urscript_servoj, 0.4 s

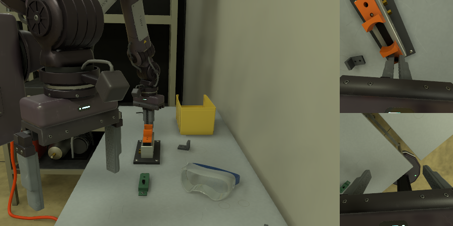R joints 142 -1 -123 94 -51 50 -172, 441 48 254, 0 0 -100, 0 -100 0, 110. L joints -16 141 -93 114 21 26 -165, 55 612 89, 0 1 -100, -99 -14 -1, 9. Torso joints 704. Base. Camera 751 -150 460, -59 75 -30, 78 62 2
servoj([2.4827, -0.0214, -2.1512, 1.6478, -0.8863, 0.8646, -3.0089]) # right
rq_move(0) # right
servoj([-0.2764, 2.4639, -1.6318, 1.9939, 0.3593, 0.4499, -2.8873]) # left
rq_move(234) # left
set_torso([0.704])
set_base([0.000, 0.000, 0.0000])

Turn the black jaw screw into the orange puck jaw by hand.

servoj([2.4824, -0.0224, -2.1513, 1.6466, -0.8864, 0.8650, -3.0088]) # right
servoj([-0.2765, 2.4618, -1.6307, 1.9899, 0.3588, 0.4529, -2.8874]) # left
rq_move(218) # left
set_base([0.000, 0.000, 0.0002])
